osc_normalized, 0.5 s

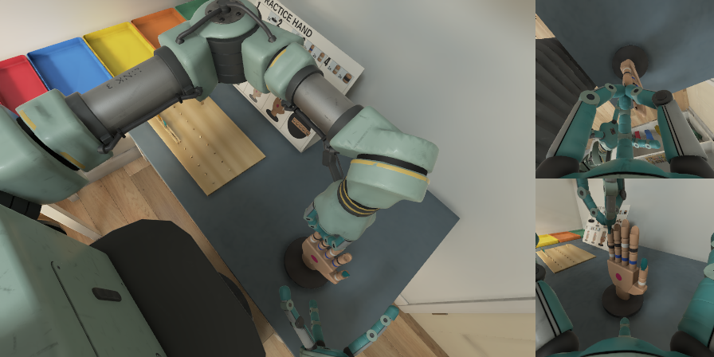R 357 -147 164, 76 64 0, 56 -66 -50, 142, tips 0 -109 127, 96 55 129, -96 55 129. L 415 -52 228, 0 0 -100, 100 2 0, 0, tips 0 9 146, 7 -3 146, -6 -3 146. Base. Camera 199 -54 690, 38 29 -88, 75 -65 11

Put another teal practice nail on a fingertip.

[0.000, 0.000, 0.000, 0.000, 0.000, 0.000, -1.00, 0.000, 0.000, 0.000, 0.000, 0.000, 0.000, 0.000, 0.000, 0.000, 0.004, 0.001, -0.021, 0.000, 0.000, 0.000, 1.00, 0.000, 0.000, 0.000, 0.000, 0.000, 0.000, 0.000, 0.000, 0.000, 0.000, 0.000, 0.000]
